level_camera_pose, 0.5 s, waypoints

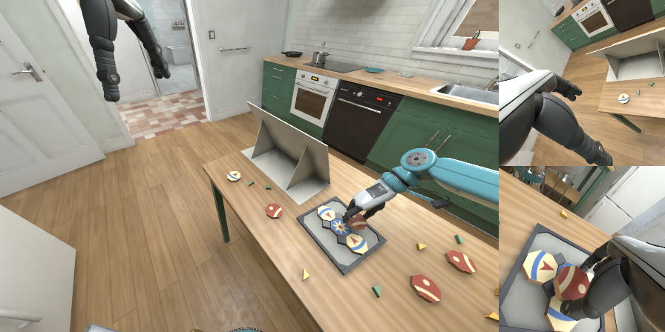R 336 474 283, 0 100 -1, -99 0 -16, 36, tips 15 11 124, 16 80 125, 6 45 63. L -169 72 284, 0 100 0, -19 0 -98, 96, tips 15 12 123, 21 -106 124, 4 -106 125. Base. Camera 541, 0 67 75, 100 0 0
R584618321500600499401500484036t500500500i500500500m500500500 L458518321500600500481500402096t500500500i500500500m500500500 B500500500

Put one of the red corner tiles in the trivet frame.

R582624340500600500404500528021t501511499i501489499
